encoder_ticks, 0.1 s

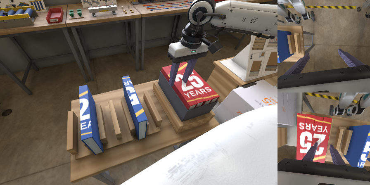R joints 107 74 -104 112 -85 90 -133, 398 -364 187, -1 0 -100, 17 99 0, 54. L joints 112 53 -97 80 -79 102 -153, 508 360 300, 0 0 -100, 0 100 0, 128. Torso joints 385. Base. Head -28 49. Camera 139 -36 559, 57 -31 -76, -47 -88 0
3264,2889,862,3326,1086,3077,539,54,3320,2650,941,2956,1152,3212,310,128,385,0,0,2048,1729,2610

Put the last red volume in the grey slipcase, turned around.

3271,2888,869,3324,1094,3089,539,54,3320,2650,941,2955,1152,3212,310,128,385,0,0,2048,1730,2610
